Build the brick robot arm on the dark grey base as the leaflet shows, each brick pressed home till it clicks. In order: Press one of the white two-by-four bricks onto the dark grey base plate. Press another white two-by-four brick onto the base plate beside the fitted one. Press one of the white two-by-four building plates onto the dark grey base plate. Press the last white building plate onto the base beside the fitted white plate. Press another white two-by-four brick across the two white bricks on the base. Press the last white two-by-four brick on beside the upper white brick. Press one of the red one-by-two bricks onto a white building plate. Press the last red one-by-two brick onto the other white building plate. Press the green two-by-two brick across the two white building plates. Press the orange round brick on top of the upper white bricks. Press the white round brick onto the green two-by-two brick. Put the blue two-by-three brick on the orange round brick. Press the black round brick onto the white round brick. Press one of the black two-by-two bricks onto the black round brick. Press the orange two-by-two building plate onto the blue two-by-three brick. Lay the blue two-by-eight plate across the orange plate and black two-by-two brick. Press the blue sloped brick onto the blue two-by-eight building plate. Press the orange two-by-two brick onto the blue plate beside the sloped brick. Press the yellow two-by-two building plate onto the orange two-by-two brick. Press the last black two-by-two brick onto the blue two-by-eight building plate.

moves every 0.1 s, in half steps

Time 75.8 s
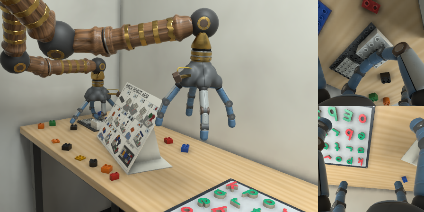C514 R532568474500600500491500600195t500390679i609500679m500609679r391500679e429515479 L426624643500600500565500424000t500507660i642500661m500492660r359500662e359541564

L499482496t500483486i492500506m500526476r508500506
L501472496500498500500
L519466493500492500500t500490490i500500499m500519483r501500500
L545466492500488500500t500502498i508500494m500503495r493500494
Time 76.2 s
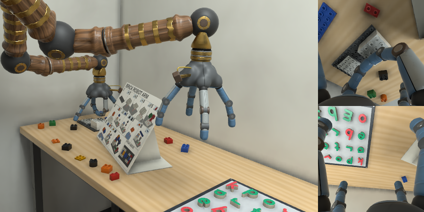C514 R531568474500600500491500600195t500390679i609500679m500609679r391500679e429515479 L430618642500600500568500427000t500506660i635500666m500493660r366500667e359541564

L578480489500482500500t500511502i511500491m500491502r488500491
L598496487500478500500t500511503m500489503
L584510487500482500500t500508503i503500497
L554516491502486499500i503500497
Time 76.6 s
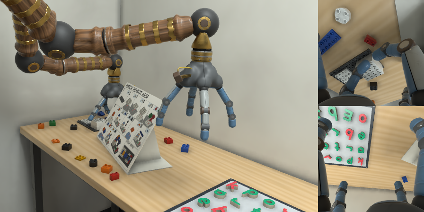C514 R532568474500600500491500600195t500390679i609500679m500609679r391500679e429515479 L448618640499600500578500437015t500518663i642500661m500483662r354500658e370541570

L524510496i503500497
L505500496501498498500
Li503500497
Li503500497
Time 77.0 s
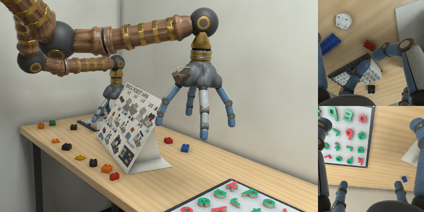C514 R531568474500600500491500600195t500390679i609500679m500609679r391500679e428515479 L450619640500600500579500439016t500518663i640500663m500482663r354500658e372541570

L499504496i503500497
L500522500500502500500i503500497
L501542504i503500497
L501544504i504500496
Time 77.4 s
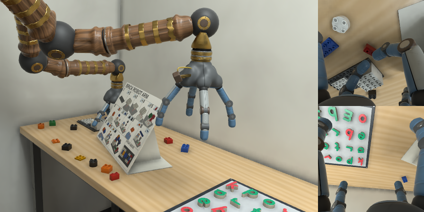C514 R532568474500600500491500600195t500390679i609500679m500609679r391500679e429515479 L450626641500600500579500438016t500518663i637500665m500482663r354500658e374541571

L498536501
L498518499i506500495
hold
hold
